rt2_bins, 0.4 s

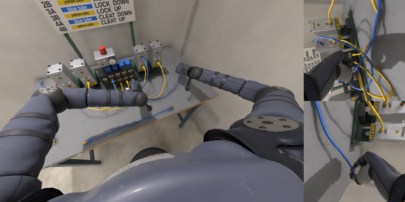R 619 -424 55, 53 -54 -66, 71 70 0, 2, tips 15 35 123, 16 59 124, 6 45 62, -10 42 56, -22 42 51. L 555 -7 72, 54 60 -59, -74 67 0, 2, tips 15 -35 124, 16 -59 126, 7 -44 65, -10 -43 58, -22 -41 53. Base. Camera 116 -21 601, 50 -16 -85, -30 -95 0

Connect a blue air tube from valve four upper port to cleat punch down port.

0 122 145 159 131 131 146 255 128 128 128 128 128 128 128 128 128 128 128 128 128 128 128 129 122 140 119 137 110 255 129 127 128 128 128 128 128 128 128 128 128 127 128 128 128 128 128 128
